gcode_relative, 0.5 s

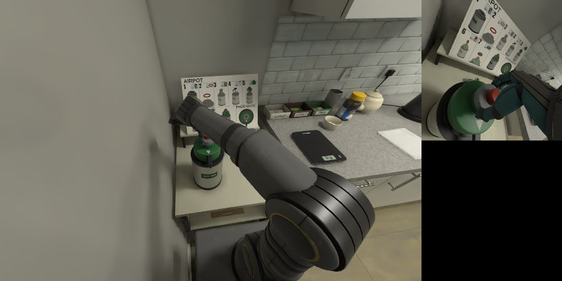R 440 110 1073, -1 1 -100, 84 -55 -1, 52, tips 13 7 105, 18 71 105, 4 72 105. Base. Camera 20 148 1480, 70 -9 -71, -13 -99 0

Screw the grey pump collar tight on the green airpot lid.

G91 G1 X0.8 Y-0.9 Z-0.7 A0.3 B-0.1 C-43.6 S37.0
